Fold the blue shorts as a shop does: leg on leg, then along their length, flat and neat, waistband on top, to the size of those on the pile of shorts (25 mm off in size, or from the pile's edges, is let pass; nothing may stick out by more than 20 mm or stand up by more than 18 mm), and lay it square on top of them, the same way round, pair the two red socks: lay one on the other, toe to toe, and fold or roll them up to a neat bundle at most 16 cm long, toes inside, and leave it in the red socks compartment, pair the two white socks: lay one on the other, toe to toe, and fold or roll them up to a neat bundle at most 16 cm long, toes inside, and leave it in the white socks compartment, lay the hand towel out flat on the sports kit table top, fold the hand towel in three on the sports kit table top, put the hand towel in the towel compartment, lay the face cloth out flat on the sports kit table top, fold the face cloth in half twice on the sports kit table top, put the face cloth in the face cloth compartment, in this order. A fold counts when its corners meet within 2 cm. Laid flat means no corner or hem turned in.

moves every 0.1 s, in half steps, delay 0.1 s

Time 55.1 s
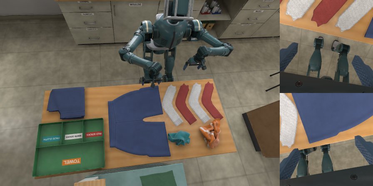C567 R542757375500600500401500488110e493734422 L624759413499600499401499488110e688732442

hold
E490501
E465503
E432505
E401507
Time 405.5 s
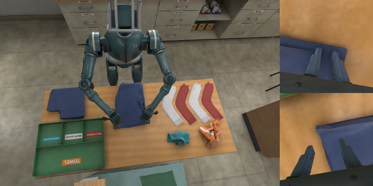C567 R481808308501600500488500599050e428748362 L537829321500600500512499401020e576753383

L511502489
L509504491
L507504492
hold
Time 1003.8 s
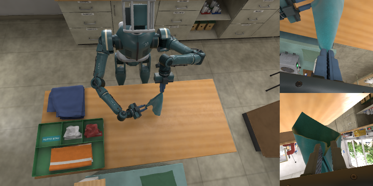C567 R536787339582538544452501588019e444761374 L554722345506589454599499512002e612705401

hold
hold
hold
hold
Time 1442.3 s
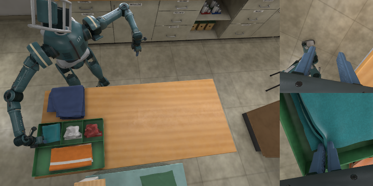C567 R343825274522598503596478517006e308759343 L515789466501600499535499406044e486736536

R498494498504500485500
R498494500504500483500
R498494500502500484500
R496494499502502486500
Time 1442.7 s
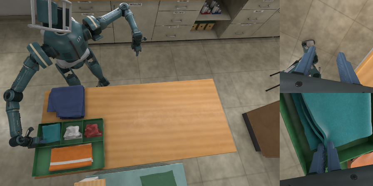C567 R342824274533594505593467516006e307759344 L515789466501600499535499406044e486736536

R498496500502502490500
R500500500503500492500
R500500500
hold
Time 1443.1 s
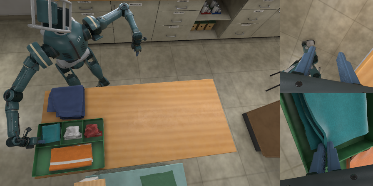C567 R342824274540592506590460515006e307759344 L515789466501600499535499406044e486736536

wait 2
R498500500
hold
R496498501500502498500
R494496501
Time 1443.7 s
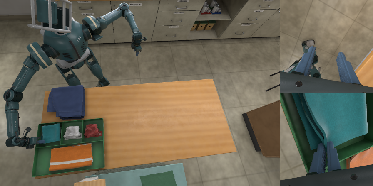C567 R341823274540592506590460515006e307759344 L515789466501600499535499406044e486736536

R494496501500500498500
R494498503500500498500
hold
R496498501502502498500
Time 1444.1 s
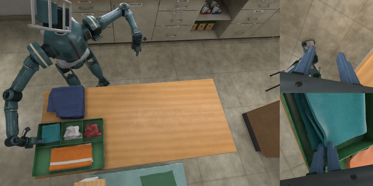C567 R341823274541591506590459515006e305759345 L515789466501600499535499406044e486736536

R498496500
R496498501500500498500
R496498501500500498500
hold
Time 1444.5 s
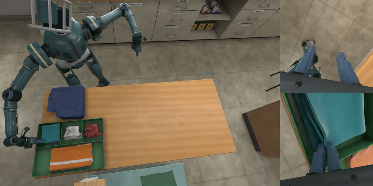C567 R340822274542590506589457514006e305759345 L515789466501600499535499406044e486736536

hold
R500500500
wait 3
R496500501500502502500
R494502501499502504500
R492504501499500506500
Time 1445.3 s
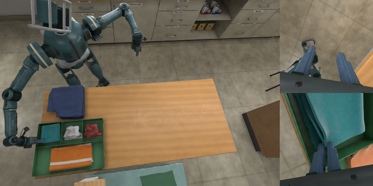C567 R339822274542590506589457513006e305758345 L515789466501600499535499406044e486736536

R494504501499500508500
R498504500498500510500
R498506500498500510500
R498508500499500510500
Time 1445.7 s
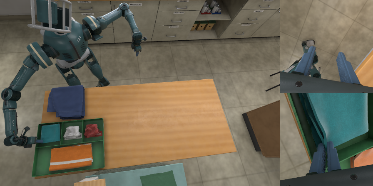C567 R338823275537593505592463513006e304758345 L515789466501600499535499406044e486736536

R500510498499500510500
R502510500498500510500
R500510500498500510500
R498508500499500508500
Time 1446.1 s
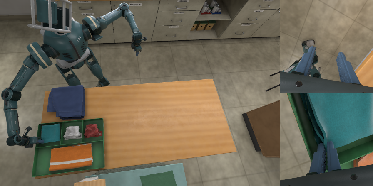C567 R338825274530595504594470514006e304758345 L515789466501600499535499406044e486736536

R500506500499500506500
R500504500
hold
hold
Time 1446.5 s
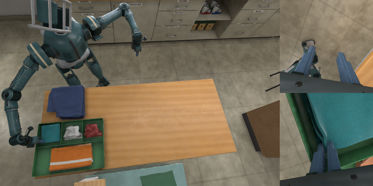C567 R338826275525597503596475514006e304758345 L515789466501600499535499406044e486736536

R500500500502500500513
hold
R500502500500500500500
hold
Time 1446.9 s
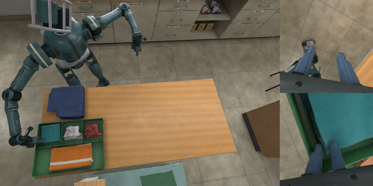C567 R338826275525597503596474514019e305758345 L515789466501600499535499406044e486736536

hold
R500500500
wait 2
R498494500
R498488498
R496482499
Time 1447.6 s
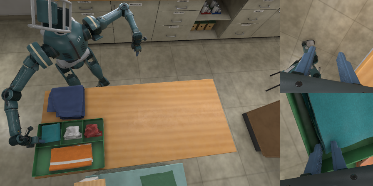C567 R338825275525597503596474514019e305758345 L515789466501600499535499406044e486736536

R494476499
R494474499
R494476499502500500500
R493476497501500504500
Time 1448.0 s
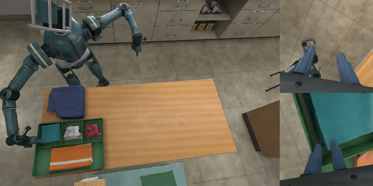C567 R336821274525597503596474514019e303756345 L515789466501600499535499406044e486736536

R495474497499502508500
R497474496498502512500
R497476494498502514500
R499478490498502514500
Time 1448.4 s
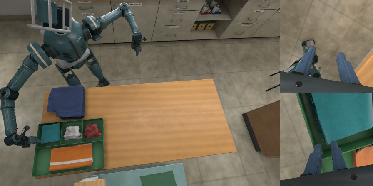C567 R335815274519598502597481513019e303754344 L515789466501600499535499406044e486736536

R501480490498502514500
R501484490500500512500
R501486492499500508500
hold
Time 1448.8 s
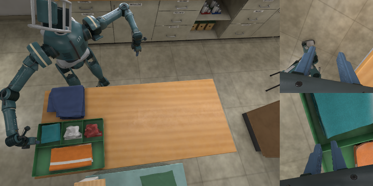C567 R335811271510600502599490512019e305753343 L515789466501600499535499406044e486736536

hold
hold
R504502501500500500514
R507506503500500502500
R511510504
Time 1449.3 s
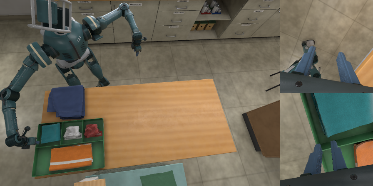C567 R335811271509600501599491512019e306753342 L515789466501600499535499406044e486736536

R513512504500498502500
R511512504498498502500
R510514502498498502500
R511514504500498502500
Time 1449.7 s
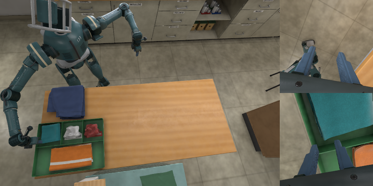C567 R338813272507600501599493513033e306754342 L515789466501600499535499406044e486736536

R511514506500498502500
R509514505
R507514503498498502500
R508516503
